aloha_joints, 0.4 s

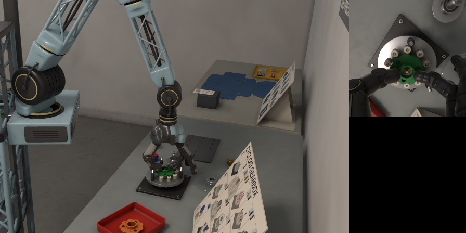R joints 28 27 11 133 -12 21 -19, 498 -150 68, 0 0 -100, 98 19 0, 23, tips 0 -26 159, 30 94 177, 0 21 161, -30 94 177. Torso joints 542. Camera 334 -1448 792, 13 92 -37, 99 -12 5
[0.495, 0.464, 0.183, 2.321, -0.213, 0.372, -0.325, 0.15, 0.000, -0.026, 0.159, 0.030, 0.094, 0.177, 0.000, 0.021, 0.161, -0.030, 0.094, 0.177, 0.542]

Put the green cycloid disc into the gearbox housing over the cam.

[0.487, 0.486, 0.171, 2.321, -0.222, 0.350, -0.318, 0.17, 0.000, -0.027, 0.159, 0.030, 0.094, 0.176, 0.000, 0.022, 0.160, -0.030, 0.094, 0.176, 0.542]
